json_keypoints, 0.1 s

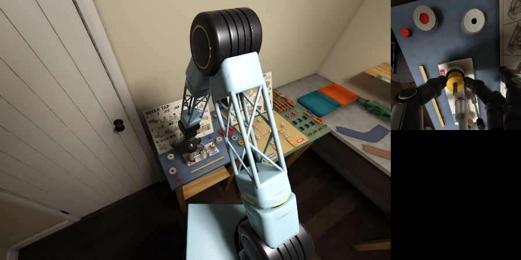R 517 244 62, 1 0 -100, 97 24 1, 29, tips 0 -29 175, 30 96 176, 0 24 179, -30 94 176. Base. Camera 17 205 907, 64 1 -77, 1 -100 0
{"arm": {"points": [515.9, 243.2, 182.0, 492.7, 237.9, 61.8, 540.7, 249.6, 62.2], "thumb": [0.0, -28.7, 174.8], "index": [30.3, 96.0, 175.6], "middle": [0.0, 23.9, 179.1], "ring": [-30.3, 94.0, 175.9]}, "base": [0.0, 0.0, 0.000]}

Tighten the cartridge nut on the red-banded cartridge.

{"arm": {"points": [515.4, 242.7, 182.8, 499.0, 239.0, 62.8, 532.5, 246.8, 62.9], "thumb": [0.0, -18.7, 171.8], "index": [30.3, 95.5, 175.8], "middle": [0.0, 5.9, 173.1], "ring": [-30.3, 94.2, 175.8]}}
